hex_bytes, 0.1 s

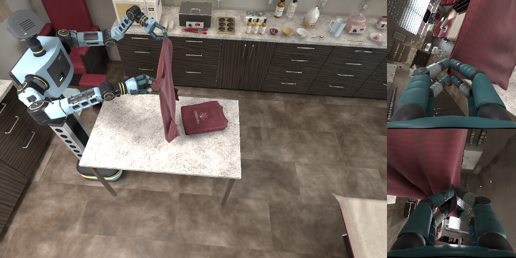R -200 837 845, 90 16 41, 11 -98 15, 0, tips 18 -1 131, 19 12 133, -19 8 132, -19 -7 133. L -167 838 1235, 80 44 -40, -58 72 -37, 0, tips 18 3 131, 19 -8 132, -19 -9 133, -19 6 132. Base. Camera 1540, 1 83 56, 100 -1 0

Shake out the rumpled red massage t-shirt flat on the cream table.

7D07AB8558037C4816FFF8008008008008008008008008008008008007D481B86E8367F6821FFF800800800800800800800800800800800800800800800
